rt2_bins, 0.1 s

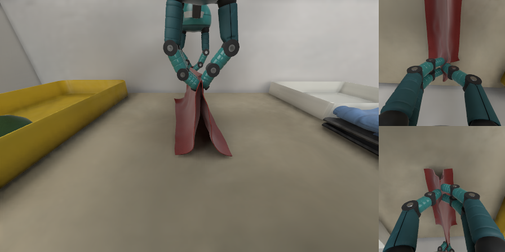R 396 -13 123, 0 1 -100, 0 100 1, 0, tips 0 -9 146, 12 5 146, -12 5 147. L 620 -11 120, 0 0 -100, -1 100 0, 0, tips 0 9 146, 12 -3 147, -12 -4 147. Base. Head 0 29. Camera 186 0 156, 88 0 -48, 0 -100 0

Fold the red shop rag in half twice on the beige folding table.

0 128 133 133 128 128 128 255 128 128 128 128 128 128 128 128 128 128 132 134 128 128 128 255 128 128 128 128 128 128 128 128 128 128 128 128 128 128
